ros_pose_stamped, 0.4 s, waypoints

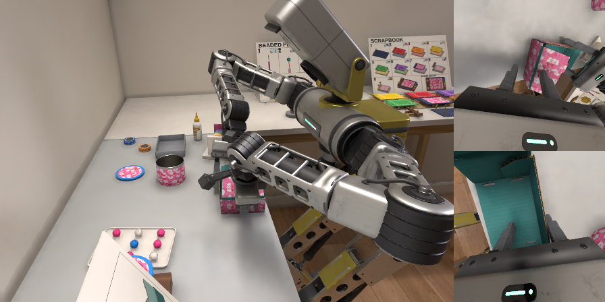R 342 7 823, 20 41 -89, 98 -12 17, 60. L 327 143 866, -6 -51 -86, -10 -85 51, 45. Base. Camera 462 788 1321, -13 -89 -44, -99 16 -3
right_pose: {position: {x: 0.3421, y: 0.0066, z: 0.8228}, orientation: {x: -0.714, y: -0.659, z: -0.220, w: 0.084}}
right_gripper: {position: 0.0597}
left_pose: {position: {x: 0.3272, y: 0.1427, z: 0.8661}, orientation: {x: 0.962, y: -0.058, z: -0.017, w: 0.266}}
left_gripper: {position: 0.0451}
base: {forward: 0.0000, left: 0.0000, turn_left: 0.000}

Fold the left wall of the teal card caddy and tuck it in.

right_pose: {position: {x: 0.3428, y: 0.0069, z: 0.8099}, orientation: {x: -0.713, y: -0.661, z: -0.222, w: 0.073}}
right_gripper: {position: 0.0593}
left_pose: {position: {x: 0.3228, y: 0.1038, z: 0.8609}, orientation: {x: 0.964, y: -0.058, z: -0.017, w: 0.259}}
left_gripper: {position: 0.0453}
